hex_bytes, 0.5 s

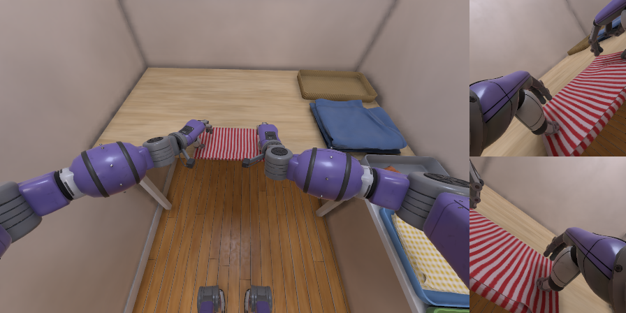R 100 484 424, 1 88 48, 1 -48 88, 45, tips 15 17 124, 24 77 125, 6 77 125, -10 41 66. L -113 484 435, 20 88 43, -37 47 -80, 46, tips 15 -16 124, 24 -77 126, 7 -77 125, -10 -40 66. Base. Head 0 54. Camera 1314, 0 81 58, 100 0 0

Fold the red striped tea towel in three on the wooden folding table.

8067B87CB80080080063180080080080080080080080080080080080082685D7DA800800800686800800800800800800800800800800800800800800800800800
